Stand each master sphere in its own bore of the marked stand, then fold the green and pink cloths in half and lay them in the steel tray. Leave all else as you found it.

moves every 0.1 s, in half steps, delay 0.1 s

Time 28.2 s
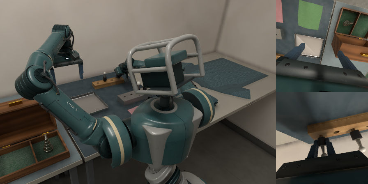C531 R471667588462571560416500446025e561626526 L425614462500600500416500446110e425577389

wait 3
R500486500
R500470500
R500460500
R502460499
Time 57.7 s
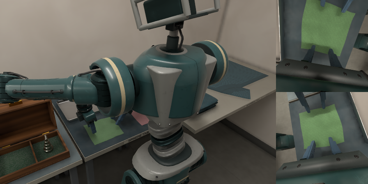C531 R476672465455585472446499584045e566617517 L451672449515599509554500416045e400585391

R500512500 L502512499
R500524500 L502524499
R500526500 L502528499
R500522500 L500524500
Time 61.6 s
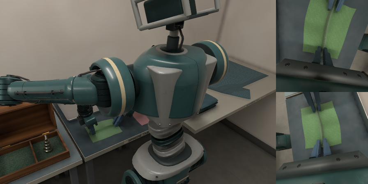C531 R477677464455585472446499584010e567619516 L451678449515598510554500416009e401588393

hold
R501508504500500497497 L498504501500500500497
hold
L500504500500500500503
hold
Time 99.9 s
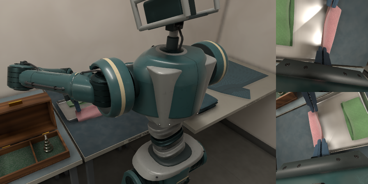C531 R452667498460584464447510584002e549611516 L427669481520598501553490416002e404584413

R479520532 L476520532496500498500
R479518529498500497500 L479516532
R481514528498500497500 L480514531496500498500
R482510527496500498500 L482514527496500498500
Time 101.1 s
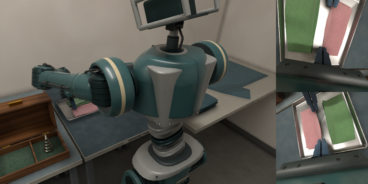C531 R443675513463584459447517583002e529609505 L417676496523597495552483417002e414593430

hold
hold
hold
R500498500500500500515 L500500500500500500515
R501496502 L500498500
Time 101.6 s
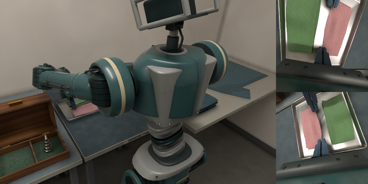C531 R442675513463584460448517583002e529609505 L417676496523597495552483417002e414594430

R500496503 L500496500
R500496503500500500509 L498494501500500500509
R497494502 L496494505
R495492506 L496492508
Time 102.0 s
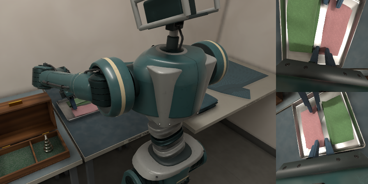C531 R442674514463584460447517583020e529609505 L417676496523597495552483417020e414593430

R493490507 L496490508
R495488506501500502506 L495486506503500500506
R496480505504500502500 L496480505504500502500
R499472506505500504508 L497472502505500504508
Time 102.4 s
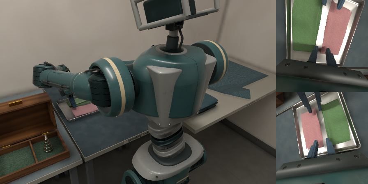C531 R441671515462584460447516584026e527607504 L416673498523597496552484416026e415592431

R500462500506500505500 L502462499505500504500
R505456497508500504510 L503456493506500505510
R507450490508500504500 L505450489508500504500
R510452486506500505500 L505450487508500504500
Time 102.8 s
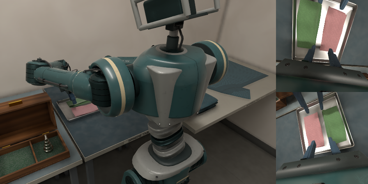C531 R442663515460584465447510584044e533605510 L416665498520598500553490416044e411587427

R507470490 L504466492
R502490496
R500500500500500500500 L500500500500500500500
L500502500
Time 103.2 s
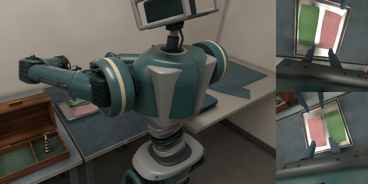C531 R443658514458584467447507585044e539603514 L417659496518598503553493415044e408583422

hold
R502496499502500499509 L502498499500500500509
R509484491503500498500 L507486493
R520466483505500497523 L513470481504500502524
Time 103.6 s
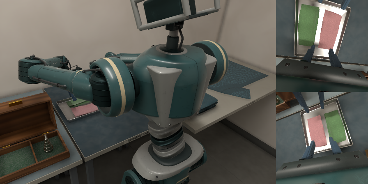C531 R443657513458585468447506585052e539603514 L417659496518598503553493415051e408583422

R534450471509500496500 L521454468505500504500
R544442462511498495524 L529446458505500504524
R550446457513498494500 L532446452505500504500e483460446
R555454456511500495513 L535454448505500504513
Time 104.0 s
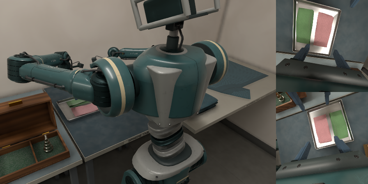C531 R450646507461588473447502585084e546598519 L422649489516599507553498415083e404577414

R558466454508500494500 L536462447
R560470453506500491506 L538468443502500499506
R564472455503500490500 L539468441
R570474457504498492506 L539470438499500498506
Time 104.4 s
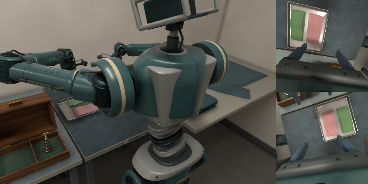C531 R463639497465592479447499585098e555592524 L430641477514598510553501415098e402572402

R574476459504498492500 L541472434
R577480460504500492504 L542478431497500500504
R572486463504500492500 L538484436
R564490466503500493500 L534490444
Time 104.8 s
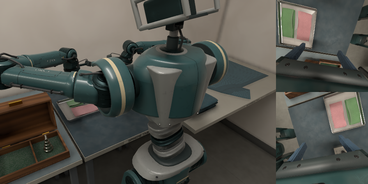C531 R478634488470594483447499585108e563588526 L438635463514599509553500415108e401570390

R550494474501500494500 L526496457e500498466
R534498483501498494500 L520498469e501496477
R519500492 L510500483e501498492
hold
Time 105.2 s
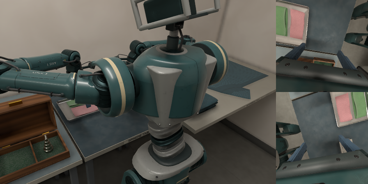C531 R488633483473595484447499585108e569586527 L443634454514599509553500415108e401570383

hold
hold
hold
hold
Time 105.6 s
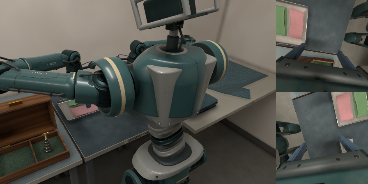C531 R488633483474595484446500584108e569586527 L443634454514599509553500415108e401570383

hold
hold
hold
hold
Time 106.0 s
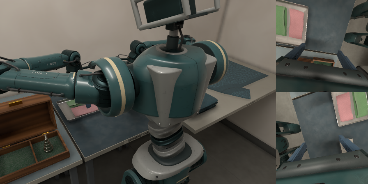C531 R488633483474595484446500584108e569586527 L443634454515599509553500415108e401570383

hold
hold
hold
hold
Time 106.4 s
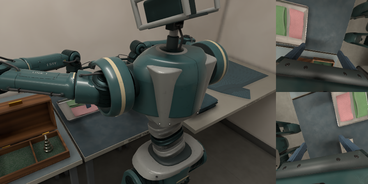C531 R488633483474595484446500584108e569586527 L443634454515599509553500415108e401570383

done
